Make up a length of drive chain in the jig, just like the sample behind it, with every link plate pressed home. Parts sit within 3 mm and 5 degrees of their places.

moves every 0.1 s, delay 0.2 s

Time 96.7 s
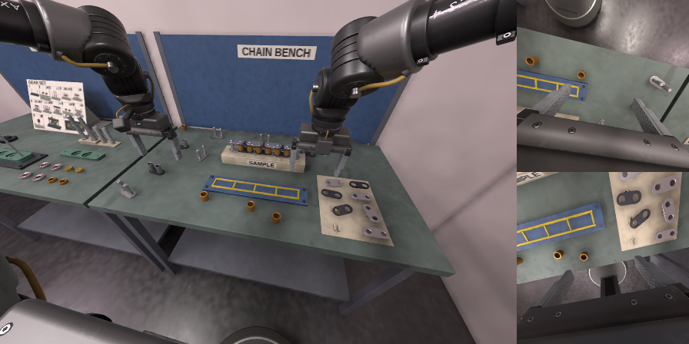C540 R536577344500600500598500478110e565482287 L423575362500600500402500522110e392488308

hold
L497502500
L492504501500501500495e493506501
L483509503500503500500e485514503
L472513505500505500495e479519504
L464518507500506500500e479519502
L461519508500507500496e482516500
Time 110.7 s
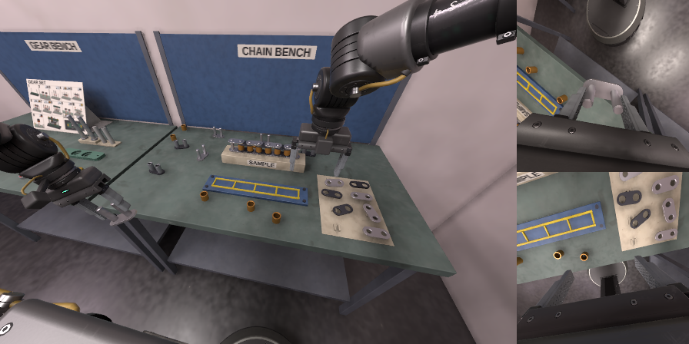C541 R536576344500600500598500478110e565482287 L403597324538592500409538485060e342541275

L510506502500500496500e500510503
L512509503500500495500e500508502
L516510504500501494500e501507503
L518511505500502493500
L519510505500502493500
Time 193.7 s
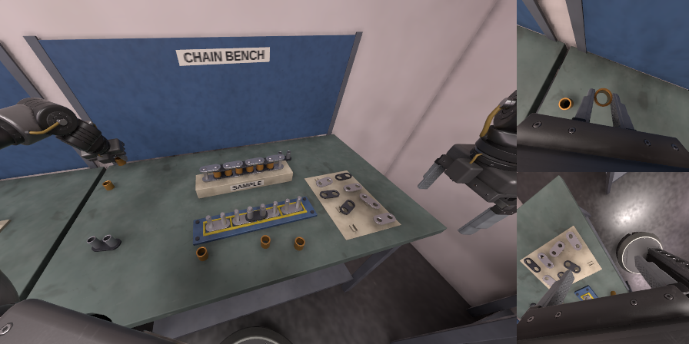C540 R598575311500600500496500400110e628495257 L361603394479582553593500536029e353540301

L546493483497504499500
L544495483497504499500
L545496482497504499500
L546495482497504499500e512483513
L547494482497504499500e515476514
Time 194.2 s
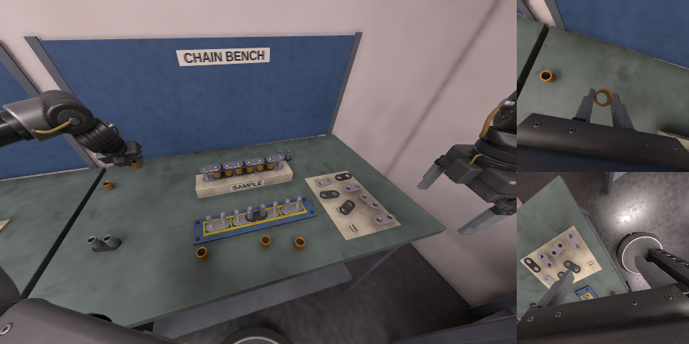C540 R598575311500600500496500400110e628495257 L384600384484584551596501529029e356536304

L546494481497503499500e518471514
L545496481498503499500e521475516
L546497482e525477519
L546499484499501499500e531474522
L545499486e535473523
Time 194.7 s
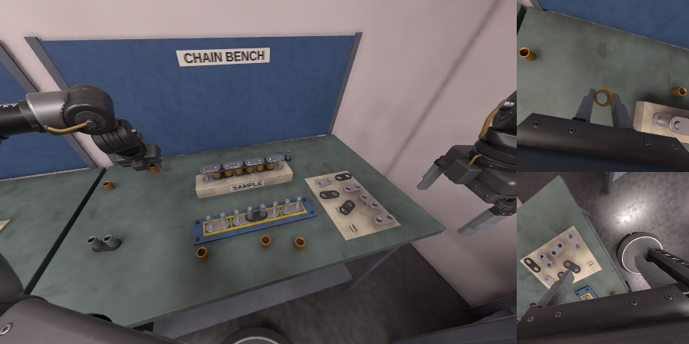C540 R598575311500600500496500400110e628495257 L409597374488586549597500524029e366524312

L546498486e539474523
L546500485499500500500e545472522
L546500485e549473520
L545499485e550478519
L545499485e550484518
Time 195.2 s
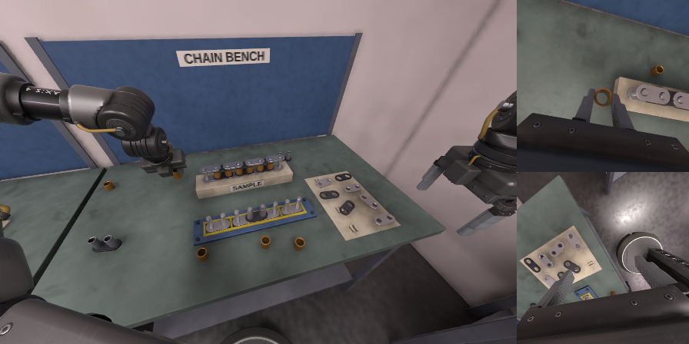C541 R598576311500600500496500400110e628495257 L430597367488587549597500523029e387511323

L546499485e553484515
L546500485e559478509
L545501483501501500500e562479505
L544503480502501501500e562486504
L542505478503501501500e562493503
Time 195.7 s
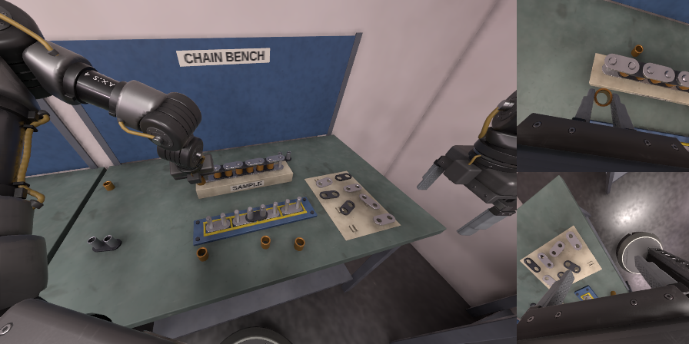C541 R598576311500600500496500400110e628495257 L455597358488586549597500523029e416501329

L542505478504501501500e565494499
L542504479504502501500e570487489
L541504480504502501500e569489484
L539505481503501501500e561497485
L535509482503501500500e552506489
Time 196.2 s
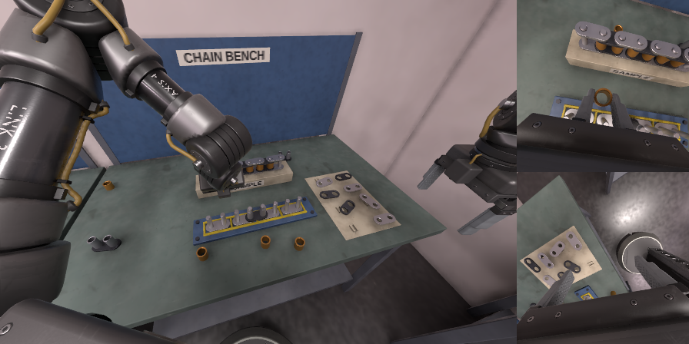C541 R598575311500600500496500400110e628495257 L476600347488583555598501521029e450496326

L527512487502501500500
L519514492
L512511496
L507507497
L503503498
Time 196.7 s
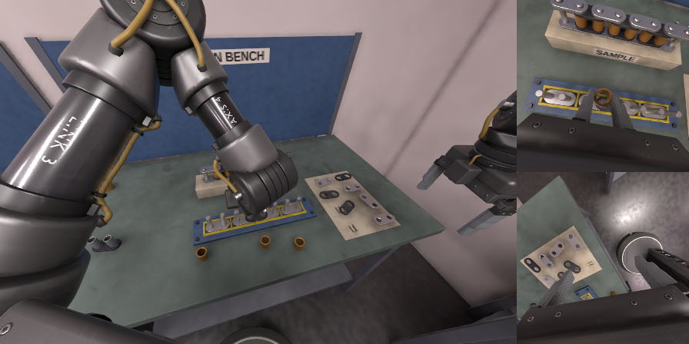C540 R598575311500600500496500400110e628495257 L488605341488581557598501520029e469500322

hold
hold
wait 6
L501501500
L501502501
L501504501
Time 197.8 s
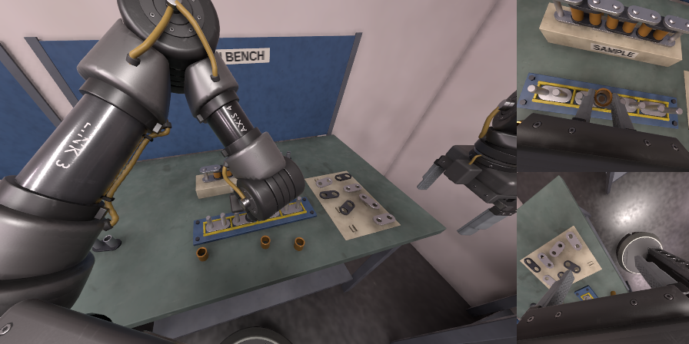C540 R598575311500600500496500400110e628495257 L490606341488581557598500520029e470501322

L501505500
L500506500501500500500
L500506500
L500504500
L500502500
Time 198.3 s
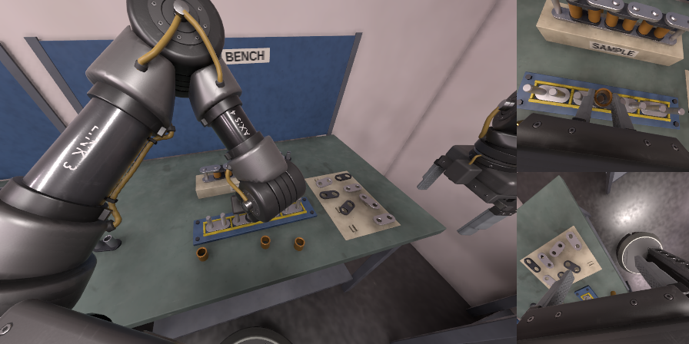C540 R598575311500600500496500400110e628495257 L490609341488581558598500520029e472504323

hold
hold
hold
hold
L500500500
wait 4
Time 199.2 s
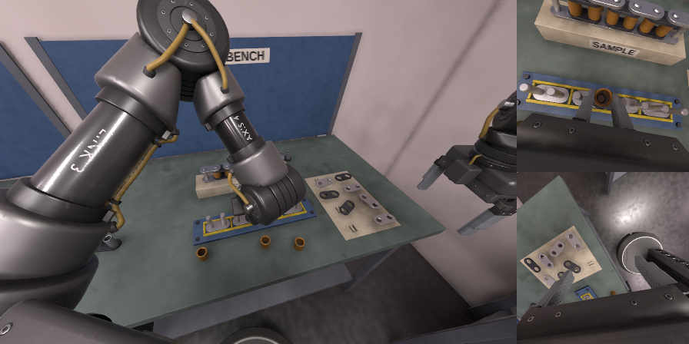C540 R598575311500600500496500400110e628495257 L490610341488581558598500520029e472505323

L500500499
L499501499
L499502499
L499503500499500500500
L499503500
L499503500
L500503500
L500503500
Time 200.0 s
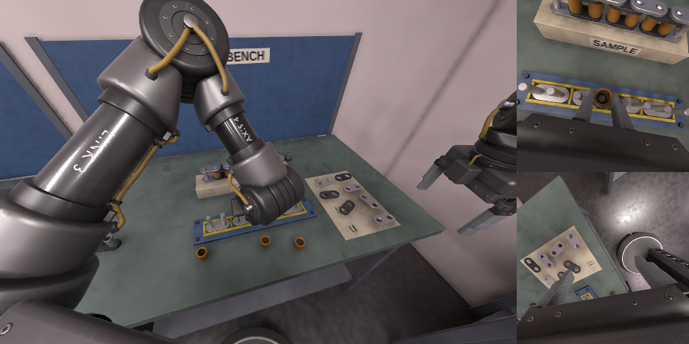C541 R598575311500600500496500400110e628495257 L490611341488581557598500520029e472506324

L500503500
hold
L500501500
hold
hold
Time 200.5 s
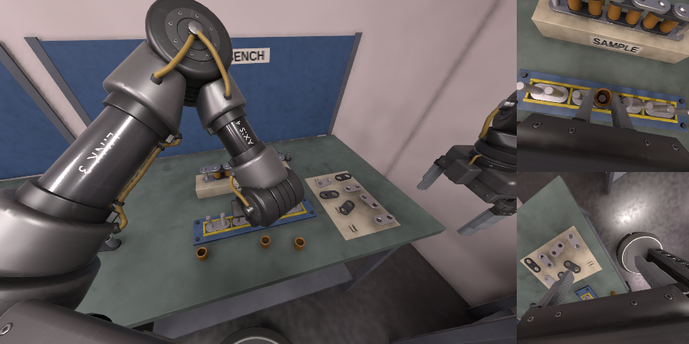C540 R598575311500600500496500400110e628495257 L490613341488581557598500520029e473507325

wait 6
L500501500
L500503500
L500506500
L500508500
L500509499
L500510499
L500510500
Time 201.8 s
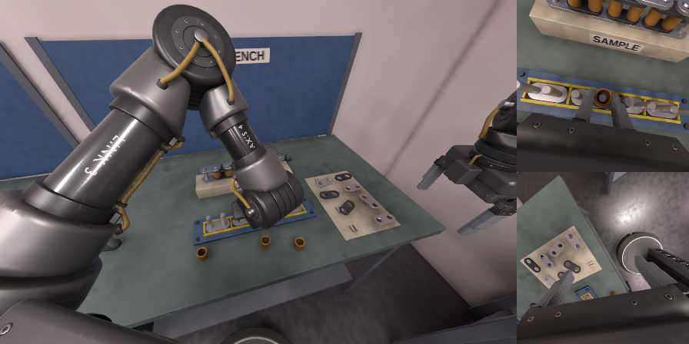C540 R598575311500600500496500400110e628495257 L490615341488581557598500520029e474510326

L500509500
L500507500
hold
L500502499
hold
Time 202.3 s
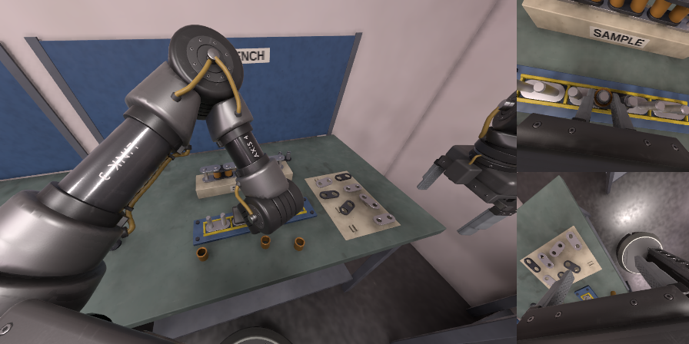C540 R598575311500600500496500400110e628495257 L490620341488581557598500520029e476514327

hold
L500501500500500500515
L500501500500500500506
hold
hold
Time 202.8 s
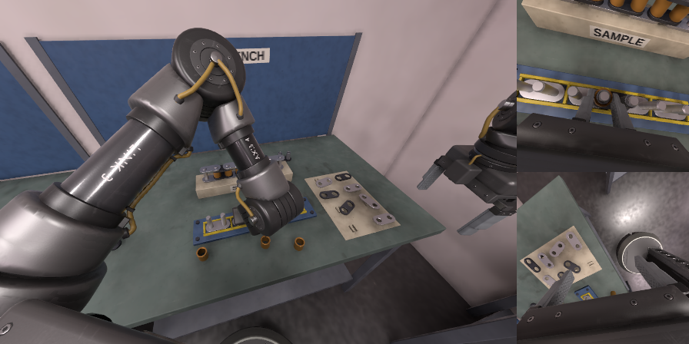C540 R598575311500600500496500400110e628495257 L490620341488581558598500520029e477514327

hold
hold
hold
hold
L499496500
L499492500
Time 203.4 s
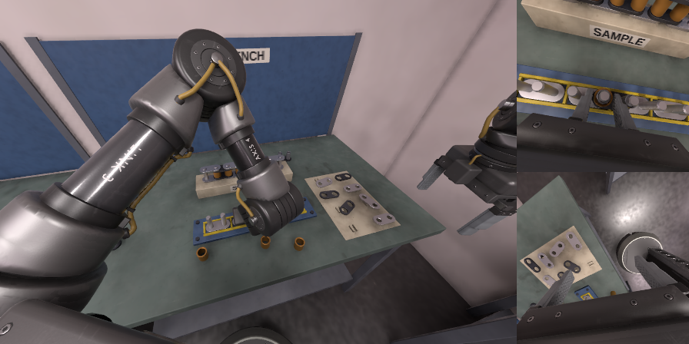C540 R598575311500600500496500400110e628495257 L490620341488581558598500520035e477514327

L499485500e495483494
L498480499499500500504
L495477501
L489478504498498500500
L478482510497496499500
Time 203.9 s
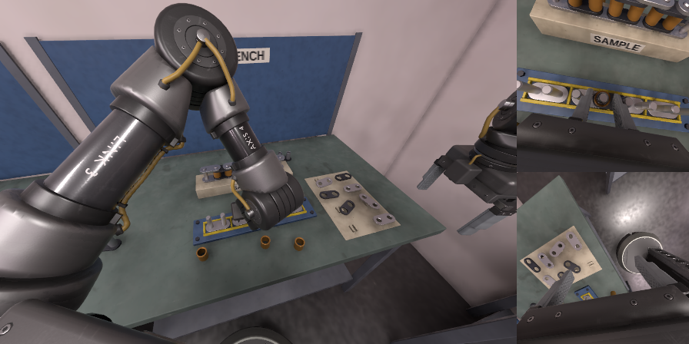C540 R598575311500600500496500400110e628495257 L489612341488581557598501520039e472506325

L468486515495495498500
L460490519495495498500
L456491520494494498505
L456491519494494498500e436493505
L457489519494493498500
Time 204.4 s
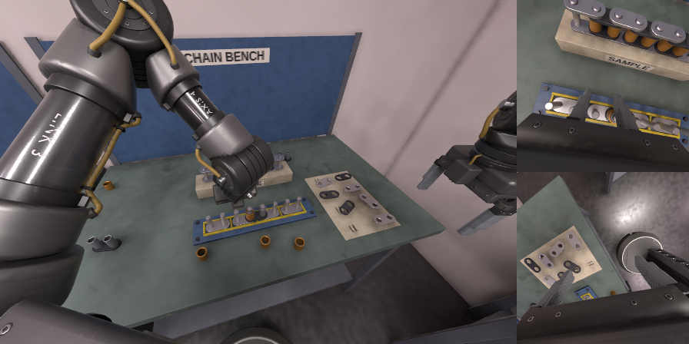C541 R598575311500600500496500400110e628495257 L473605349486586550596500528044e447500329

L456489518494493498500
L455491517494493498504
L453494516495494498500e436512495
L452497513496494498500e441516494
L452501510497493499500e448514491
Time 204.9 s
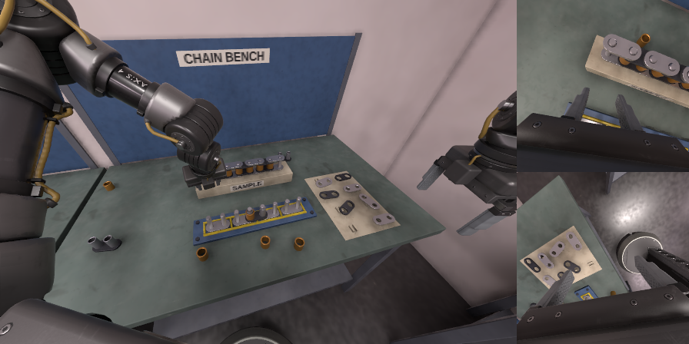C540 R598576311500600500496500400110e628495257 L451601358484591539592500539048e414501329

L453503508498493499500
L453505507499493499500
L453504507499493500500
L452505508499493500500
L452506508499493499500e466512484
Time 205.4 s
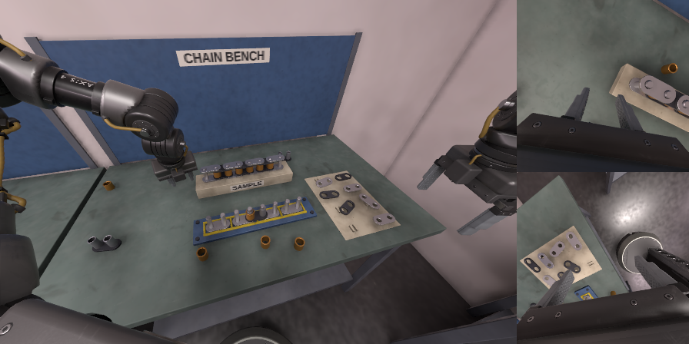C540 R598575311500600500496500400110e628495257 L424602363481593532586500550048e390508323

L452506508499493499500e468512483
L453505509499493499500e468519483
L452505508499492500500e467525483
L450505507499493500500e470523482
L450505507499493499500e475517482
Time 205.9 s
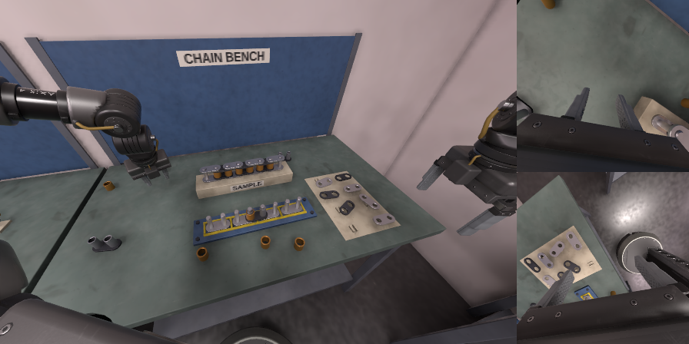C540 R598575311500600500496500400110e628495257 L400605368479594527579500561048e372517315

L451506506499493499500e479514484
L452505507499493500500e482514486
L452504507499493500500e484518488
L454504507499493500500
L455505507499493499500
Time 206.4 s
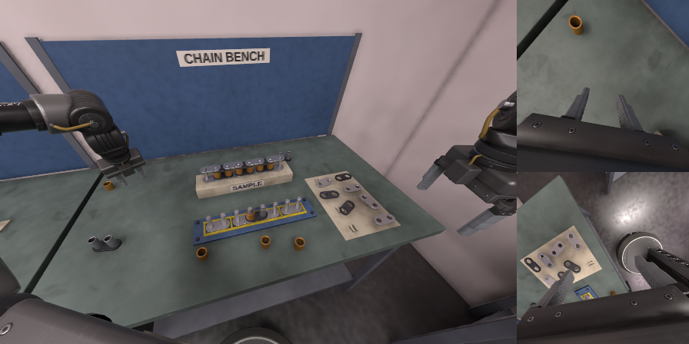C540 R598575311500600500496500400110e628495257 L375608372478595523571500570048e361525307

L457507508500495500500
L460510509500496500500e494515498
L464511510e496516501
L467512511e498516502
L469512511e500514504
